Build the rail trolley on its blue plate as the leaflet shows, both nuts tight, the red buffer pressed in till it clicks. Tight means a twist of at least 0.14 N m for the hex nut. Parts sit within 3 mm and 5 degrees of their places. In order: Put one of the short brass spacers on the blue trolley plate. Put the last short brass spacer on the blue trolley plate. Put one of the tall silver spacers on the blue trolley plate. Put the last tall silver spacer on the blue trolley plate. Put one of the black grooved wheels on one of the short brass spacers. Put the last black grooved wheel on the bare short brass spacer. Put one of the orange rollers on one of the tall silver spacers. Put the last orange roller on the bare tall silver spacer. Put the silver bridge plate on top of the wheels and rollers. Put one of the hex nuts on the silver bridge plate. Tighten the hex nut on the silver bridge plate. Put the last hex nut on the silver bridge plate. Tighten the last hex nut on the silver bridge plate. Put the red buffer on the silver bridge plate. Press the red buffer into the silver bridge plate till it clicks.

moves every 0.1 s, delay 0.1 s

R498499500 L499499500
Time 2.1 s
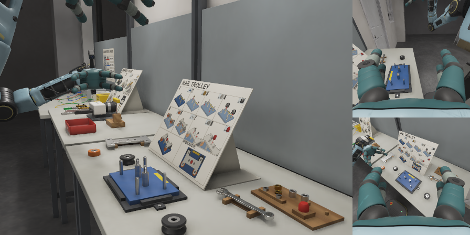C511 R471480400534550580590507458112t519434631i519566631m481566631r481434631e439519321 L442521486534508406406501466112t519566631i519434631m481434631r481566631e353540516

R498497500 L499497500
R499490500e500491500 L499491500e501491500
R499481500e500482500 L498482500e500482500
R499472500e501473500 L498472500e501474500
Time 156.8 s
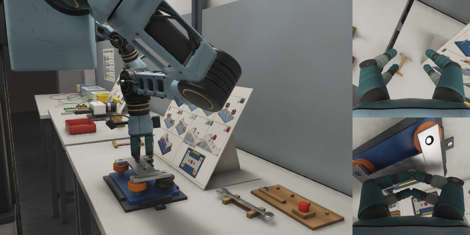C511 R478571459508600501496500600003t519491610i519511610m481507608r481493608e514511393 L470533558530588535576500434056t519536631i519464631m481464631r481536631e385449539

Rt500502498
Rt500501500i500498499m500499500r500501500
Rt500499500i500501500m500501500r500499500
Rt500497500i500503500m500503500r500497500
Rt500495500i500506500m500505500r500495500
R499499498t500493500i500506500m500507500r500493500
R499499498i500503500m500507501r500494501
Rr500495501
R500500499500499499500
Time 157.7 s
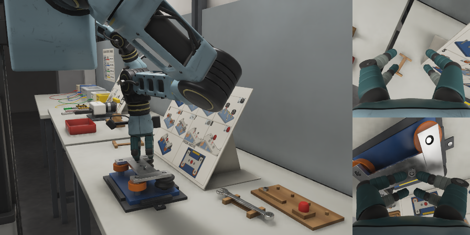C511 R478571458508600501496500600016t519484610i519516610m481514608r481486608e514511393 L470533558530589535576500434056t519536631i519464631m481464631r481536631e385449539

R500501501500491499500
R500502503500481499500i500500499
R499502504500473500500
R498501504500470500500
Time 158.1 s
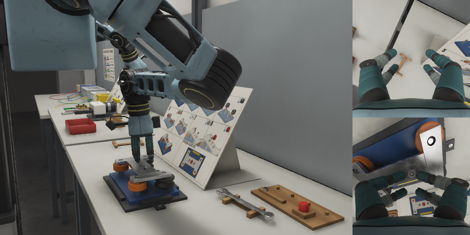C511 R479572459509600502484500599017t519484610i519516609m481516609r481484609e515510394 L470533558530588535576500434056t519536631i519464631m481464631r481536631e385449539

R498500503500477500500
R499499501e504491505
hold
hold
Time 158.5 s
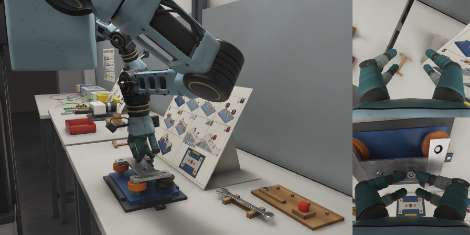C511 R478572461508600503461500592017t519484610i519516609m481516609r481484609e516507396 L470533558530588535576500434056t519536631i519464631m481464631r481536631e385449539

hold
Rt500504499i500497500m500497500r500503500
Rt500506499i500495500m500495500r500505500
hold
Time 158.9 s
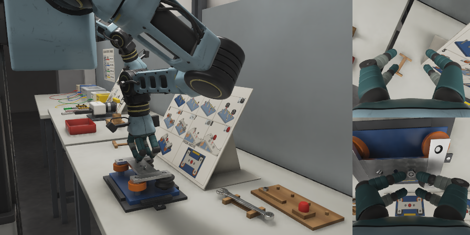C511 R478572461508600504460500592011t519487609i519514609m481514609r481486609e517506396 L470533558530588535576500434056t519536631i519464631m481464631r481536631e385449539

Rt500505500i500495500m500495500r500505500
Rt500499500i500498500m500495500r500505500
Rt500499500i500501500r500505500
Rm500495500r500505500
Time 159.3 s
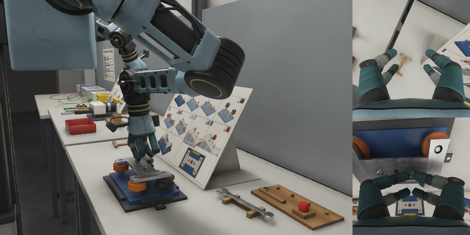C511 R478572461508600504460500592006t519489609i519511609m481508609r481492609e517506396 L470533558530588535576500434056t519536631i519464631m481464631r481536631e385449539

Rt500501500i500499500m500500499r500500499
Rt500503499i500496498m500498498r500502498
R500500497501512500500r500502497
R501501494500528500500i500496498m500497498
R501501491500546500500t500503499i500495498r500503498
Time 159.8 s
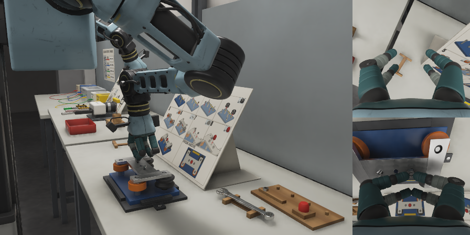C511 R478572461508600503462500593005t519490608i519511608m481507608r481493608e517506396 L470533558530588535576500434056t519536631i519464631m481464631r481536631e386449539

R500501489500559500500t500503498i500495497m500497498e488521490
R498501488500566499500t500503498i500494497m500496497r500504497e484525488
R496501488500569499500t500503498m500495497e484523490
R493501488500570499500e487516493
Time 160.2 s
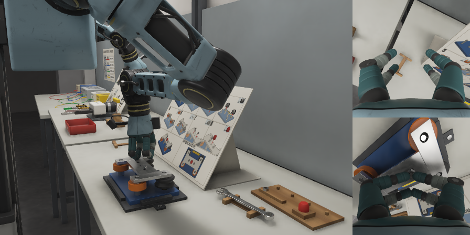C511 R478572458508600498520500598004t519490608i519510608m481506607r481494607e513512393 L470533558530589535576500434056t519536631i519464631m481464631r481536631e385449539

R492500489500570499500e492509496
R490500491500570500500e495506498
R489500492500570500500e496505498
R488501495500570500500e494507498
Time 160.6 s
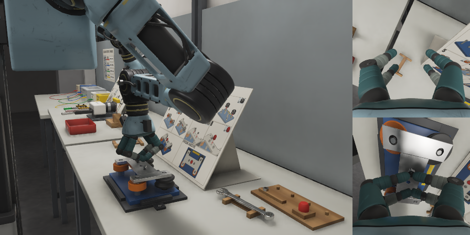C511 R476572454505600493584500554004t519490608i519510608m481506607r481494607e510516391 L470533558530589535576500434056t519536631i519464631m481464631r481536631e385449539

R487501497500570500500e492508498
R487501499500570500500e490509497
R488501501500570500500e491509497
R489501503500570500500e490509497
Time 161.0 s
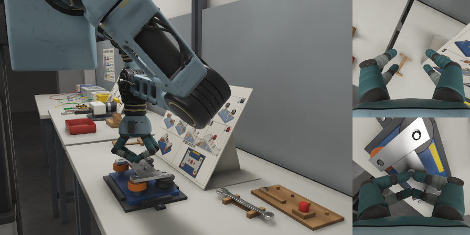C511 R472572453498600492597500477004t519490608i519510608m481506607r481494607e508519390 L470533558530588535576500434056t519536631i519464631m481464631r481536631e385449539

R490501505500569500500e491508497
R492501506500564500500e489509497
R494501506500557501500e494505499
R496501504500540501500e498502500
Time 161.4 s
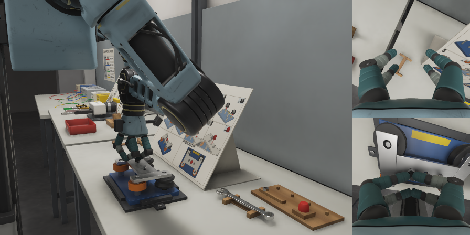C511 R469572455493600495553499415004t519490608i519510608m481506607r481494607e505521389 L470533558530589535576500434056t519536631i519464631m481464631r481536631e385449539

R497501502500523500500
R498501500500509500500
hold
hold
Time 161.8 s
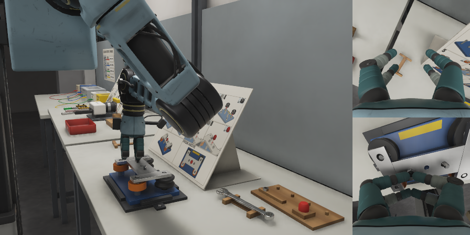C511 R468572457491600498520499402004t519490608i519510608m481506607r481494607e505522389 L470533558530589535576500434056t519536631i519464631m481464631r481536631e385449539

R499500499
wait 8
Rt500502499i500497498m500498499r500502499
Rt500501500i500499500m500499500r500501500
Rt500498500i500502500m500502500r500498500
Rt500496500i500504500m500504500r500496500
Rt500493500i500507500m500508500r500492500
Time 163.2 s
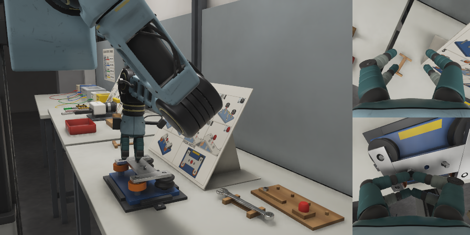C511 R468572457491600498520500402005t519489608i519510608m481507608r481492608e505522389 L470533558530588535576500434056t519536631i519464631m481464631r481536631e385449539

Rt500496501m500508501
Ri500503501r500495501
Rr500497501
R501499497500493500500
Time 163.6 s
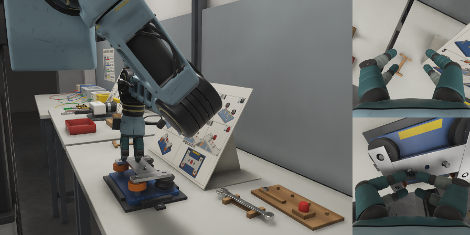C511 R468572457491600498520500402016t519484609i519516609m481515609r481486608e505522389 L470533558530588535576500434056t519536631i519464631m481464631r481536631e385449539

R501500495500477500500m500501500
R502501493500459500500
R503501491500443500500
R506500491500433500500
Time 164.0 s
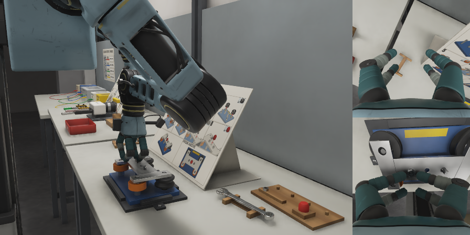C511 R469572456492600495547500412016t519484609i519516609m481516609r481484609e507520390 L470533558530588535576500434056t519536631i519464631m481464631r481536631e385449539

R508500491500428500500e518477511
R510500493500427500500e517477511
R512500494500426500500e516477511
R512500497500426500500t500499500e515475512
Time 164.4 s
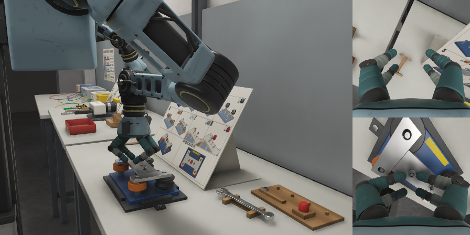C511 R472573453498600492596499473016t519484609i519516609m481516609r481484609e513513393 L470533558530588535576500434056t519536631i519464631m481464631r481536631e386449539

R512499500499426500500e513474513
R511499503499426500500e511474514
R510499506499427500500e510475514
R508499507500426500500
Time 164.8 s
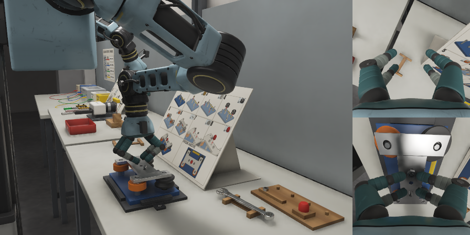C511 R476573454506600493583499555017t519484609i519516609m481516609r481484609e518504397 L470533558530588535576500434056t519536631i519464631m481464631r481536631e386449539

R506499509500426500500
R504499510500426500500
R502500511499427500500
R500500510499430500500e502480511
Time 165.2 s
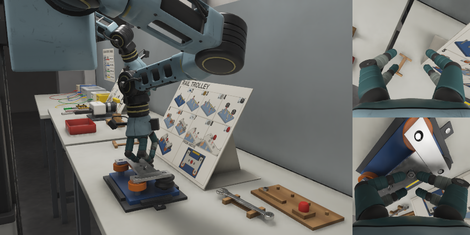C511 R478572458509600500514499599017t519484609i519516609m481516609r481484609e520496402 L470533558530588535576500434056t519536631i519464631m481464631r481536631e385449539

R497500509500436500500
R497500506500450500500
R497500503500469500500
hold
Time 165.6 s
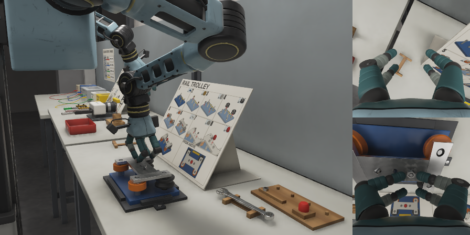C511 R478573461508600505448500585017t519484609i519516609m481516609r481484609e521489405 L470533558530588535576500434056t519536631i519464631m481464631r481536631e385449539

hold
R500499499
hold
Rt500505500i500495500m500495500r500505500
hold
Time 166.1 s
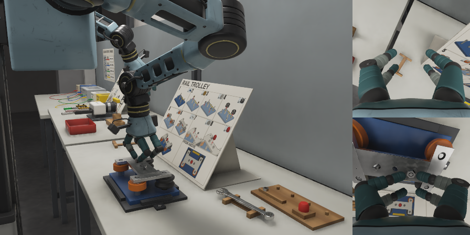C511 R478573462507600505441500581016t519484609i519516609m481516609r481484609e521488406 L470533558530588535576500434056t519536631i519464631m481464631r481536631e386449539

Rt500505500i500495500m500495500r500505500
Rt500500499i500499500m500495500r500505500
Rt500499499m500495500r500505500
Ri500500499m500495500r500505500
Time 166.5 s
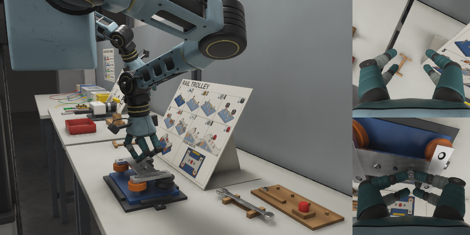C511 R478572462507600505442500581009t519487609i519513610m481510609r481491609e521488406 L470533558530588535576500434056t519536631i519464631m481464631r481536631e385448539

R499500498500502500500m500495500r500505500
R501500496500515500500t500502500i500497498m500499499r500501499
R502500494500532500500t500503499i500495497m500498497r500502497
R503500491500551500500
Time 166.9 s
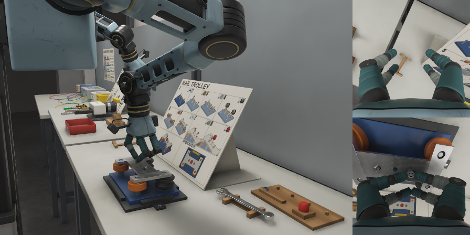C511 R478572461508600504453500589008t519488608i519512608m481507609r481493609e521489405 L470533558530589535576500434056t519536631i519464631m481464631r481536631e385449539

R502500489500563500500t500503499i500495498m500497497r500503497e498521489
R500501488500570500500i500498500
R498501487500574499500
R495501488500575499500i500497498m500497498r500503498
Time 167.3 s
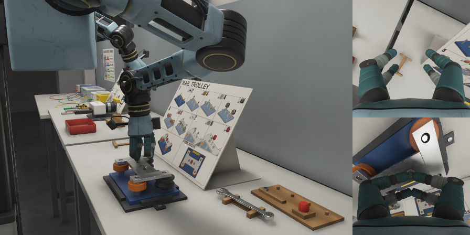C511 R478572457508600498526500596004t519489608i519509608m481506608r481494608e520496402 L470533558530588535576500434056t519536631i519464631m481464631r481536631e385449539

R493501489500575499500t500502499i500496498m500496498r500504498
R491501490500575499500m500495497r500505497e490527486
R489501492500575500500t500503498i500495497e488529486
R488501495500575500500e486529486
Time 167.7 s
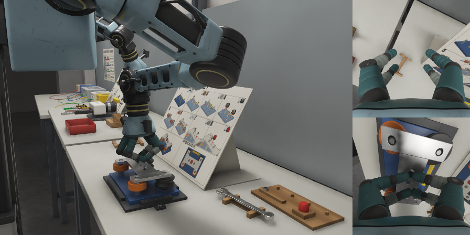C511 R476572454505600493585500553004t519489608i519509608m481506608r481494608e519502399 L470533558530588535576500434056t519536631i519464631m481464631r481536631e385449539

R487501498500574500500
R487501501500574499500
R487501503500574500500
R488501505500575500500
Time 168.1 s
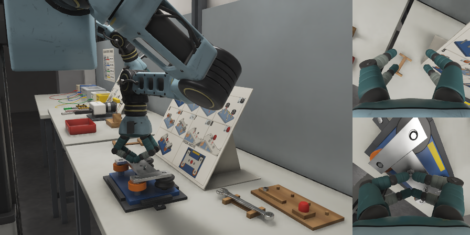C511 R472572454497600492592500461004t519490607i519509608m481506608r481494608e513513393 L470532558530588535576500434056t519536631i519464631m481464631r481536631e385449539

R490501507500575500500e478526488
R491501509500575500500e476526489
R493501511500575500500e474525490
R496501511500574500500e477520492
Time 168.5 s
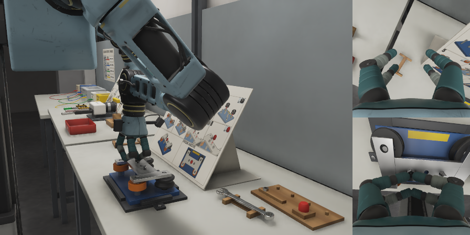C511 R469572456492600496540500409004t519490607i519510608m481506608r481494608e508519390 L470533558530589535576500434056t519536631i519464631m481464631r481536631e385449539

R498502512500574500500e483514495
R501502511500574500500e491507498
R503501511500575500500e496504499
R506501510501575500500e499501500
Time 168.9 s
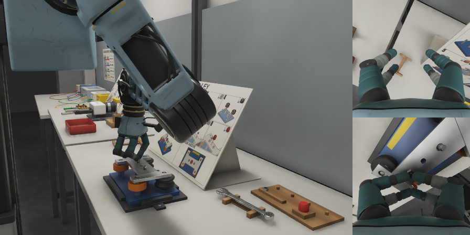C511 R469572461493600504448499414004t519490607i519510607m481506608r481494608e502524388 L470533558530588535576500434056t519536631i519464631m481464631r481536631e386449539

R508501508501574500500e500500500
R509501506501568500500e503497501
R508501504501559500500e507494503
R506501502501541500500e508494503
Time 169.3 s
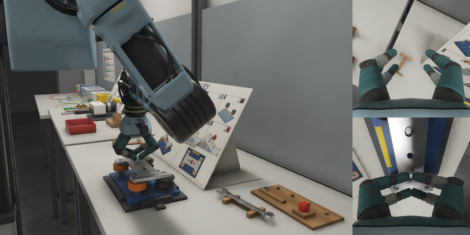C511 R471572463497600508405500469004t519490607i519510607m481506608r481494608e502524388 L470532558530588535576500434056t519536631i519464631m481464631r481536631e385449539

hold
hold
hold
hold
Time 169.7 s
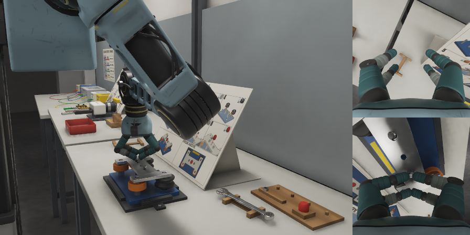C511 R473572463499600509400500496004t519490607i519509607m481506608r481494608e504523389 L470533558530588535576500434056t519536631i519464631m481464631r481536631e385449539

hold
R500500499500500500500
hold
hold
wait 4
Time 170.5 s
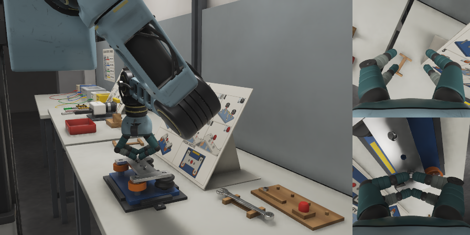C511 R473572463499600509400500496004t519490608i519510608m481506608r481494608e504523388 L470533558530588535576500434056t519536631i519464631m481464631r481536631e385449539

hold
Rt500502500i500496498m500496498r500504498
Rt500501500i500498499m500499499r500501499
Rt500499500i500501500m500501500r500499500
Rt500496500i500503500m500503500r500497500
Rt500494500i500505500m500505500r500495500
Rt500497500i500505500
R499499498i500503500m500506500r500494500
R499499498t500500501i500502501m500505500r500495500
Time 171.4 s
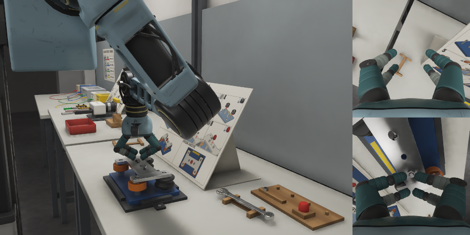C511 R473573464499600509400500496012t519485608i519513608m481510608r481490608e504523388 L470533558530589535576500434056t519536631i519464631m481464631r481536631e385449539

R499499498500497500500t500499501
R497500499500483500500
R494500499500466500500t500499501i500501501m500501501r500498501
R492499498500447500500m500501501
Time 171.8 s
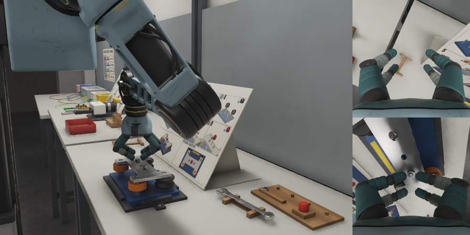C511 R473572463499600509400500491014t519485608i519515608m481515608r481485608e504522389 L470533558530588535576500434056t519536631i519464631m481464631r481536631e385449539

R490499495500435500500
R491499492500428501500
R491500490500426501500
R494500488500425501500
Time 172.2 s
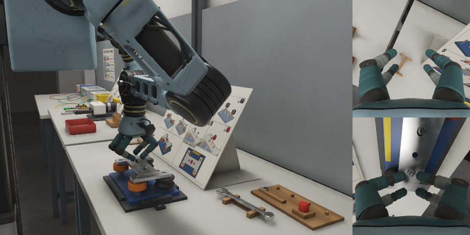C511 R469572462493600505435500424016t519484609i519516609m481516609r481484609e511515393 L470533558530588535576500434056t519536631i519464631m481464631r481536631e385449539

R496500487500425501500
R499500486500425500500
R502500486500425500500
R504499487500425500500
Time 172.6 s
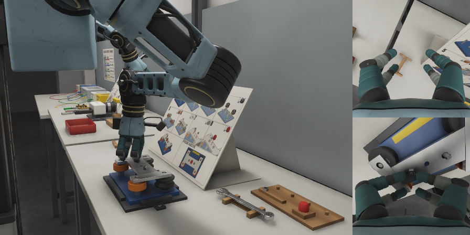C511 R468573457492600498516500401016t519484609i519516609m481516609r481484609e516507396 L470533558530588535576500434056t519536631i519464631m481464631r481536631e385449539

R506499488500425500500
R508499490499425500500
R510499492499426500500
R512499495499426500500
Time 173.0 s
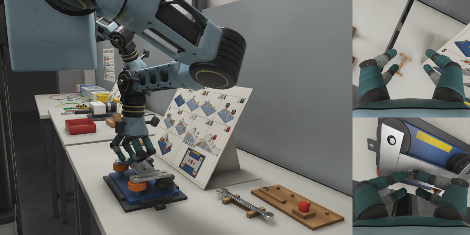C511 R471573454496600492585499447016t519484609i519516609m481516609r481484609e519499401 L470533558530588535576500434056t519536631i519464631m481464631r481536631e385449539

R512499498500425501500e504480511
R513499501500425501500
R512499502500425500500
R511499505500425500500
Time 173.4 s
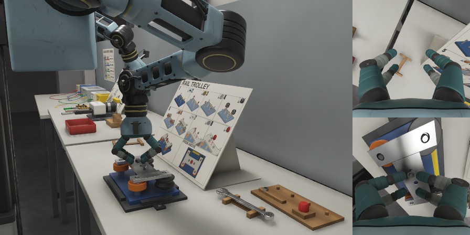C511 R475573453502600491598500519016t519484609i519516609m481516609r481484609e521494403 L470533558530588535576500434056t519536631i519464631m481464631r481536631e385449539

R509499506500425500500
R506499508500425500500
R504499510500425500500
R501499511500425500500
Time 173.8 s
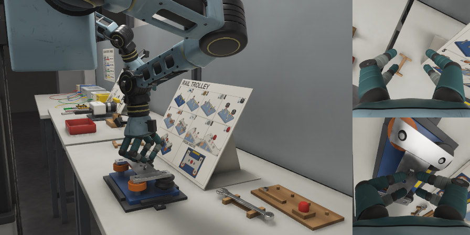C511 R478572456508600496549500587016t519484609i519516609m481516609r481484609e521486407 L470533558530588535576500434056t519536631i519464631m481464631r481536631e385449539

R499499511500426500500
R497500509500432500500
R497500507500442500500
R498500504500461500500
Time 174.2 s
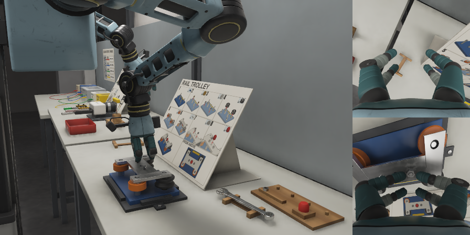C511 R478572460508600503468500595016t519484609i519516609m481516609r481484609e520480411 L470533558530588535576500434056t519536631i519464631m481464631r481536631e385449539

hold
R499500500
hold
hold
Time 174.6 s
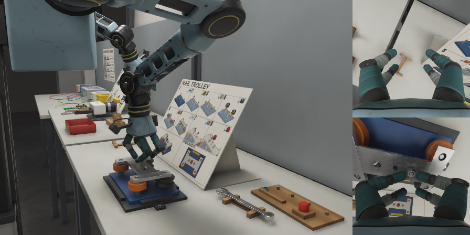C511 R478573462506600505438500578016t519484609i519516609m481516609r481484609e520478412 L470533558530588535576500434056t519536631i519464631m481464631r481536631e385449539

hold
Rt500505500i500495500m500495500r500505500
hold
Rt500505500i500495500m500495500r500505500
Rt500501500i500495500m500495500r500505500
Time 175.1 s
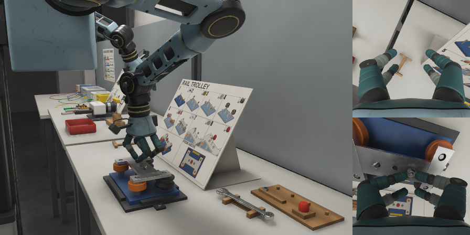C511 R477573462506600505438500578009t519487609i519513609m481513609r481487609e520478412 L470533558530588535576500434056t519536631i519464631m481464631r481536631e385449539

Ri500501500m500495500r500505500
Ri500501500m500495500r500505500
Rm500495500r500505500
Rt500502498i500496498m500499498r500501498
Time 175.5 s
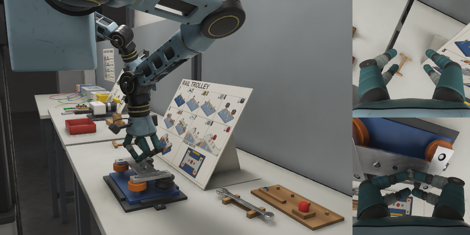C511 R477572462506600505438500578008t519488610i519512609m481507609r481492609e520478412 L470533558530588535576500434056t519536631i519464631m481464631r481536631e385449539

R500500498501508499500t500503498i500494497m500498497r500502497
R501500495500524499500
R502500492500542500500m500497498r500503498
R503500490500557500500t500503499i500496498m500497498r500503498e503517491
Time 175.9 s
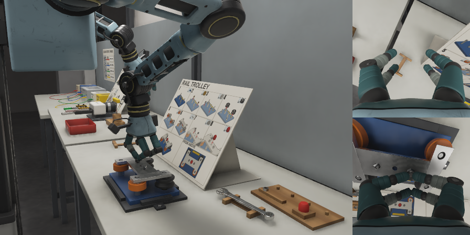C511 R478572462507600505445500583004t519490608i519509608m481506608r481493608e520478412 L470533558530588535576500434056t519536631i519464631m481464631r481536631e385449539

R501500488500567500500i500495498
R499500487500571499500i500495497m500496497r500504497
R496500487500573499500t500504498i500494496r500505497
R494501488500573499500
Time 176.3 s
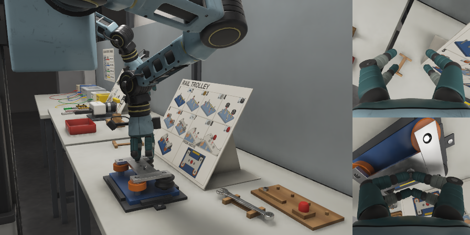C511 R479572458509600499511500599003t519490608i519509609m481506608r481494608e521483409 L470533558530588535576500434056t519536631i519464631m481464631r481536631e385449538

R492501489500573500500
R490501491500573500500
R489501493500573500500
R488501496500573499500
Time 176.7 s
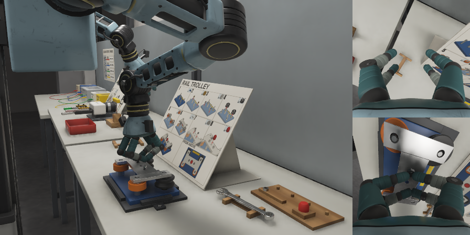C511 R477572454505600493581500559003t519490609i519509609m481506608r481494608e521490405 L470533558530588535576500434056t519536631i519464631m481464631r481536631e385449538

R488501498500573500500e495525488
R487501501500573500500e494525488
R488501504500573500500e492526488
R489501506500573500500
